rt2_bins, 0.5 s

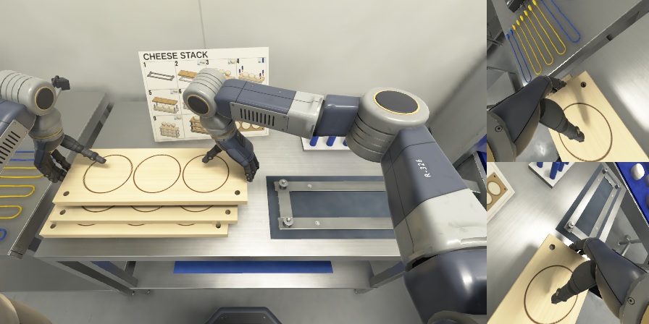R 491 43 142, 0 38 -92, -1 -92 -38, 96, tips 15 -12 123, 22 109 123, 4 110 125, -12 109 121, -28 104 102. L 487 421 144, 0 -39 -92, 1 -92 39, 96, tips 15 12 123, 21 -109 123, 4 -110 124, -12 -109 121, -28 -104 102. Base. Head 0 52. Camera 111 3 636, 62 0 -79, 0 -100 0

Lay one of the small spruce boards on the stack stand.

0 126 87 128 128 128 128 18 128 128 128 128 125 129 127 126 128 128 127 128 128 128 128 125 87 129 128 128 128 14 128 128 128 128 130 128 128 130 128 128 129 128 128 128 128 128 128 128 128 128
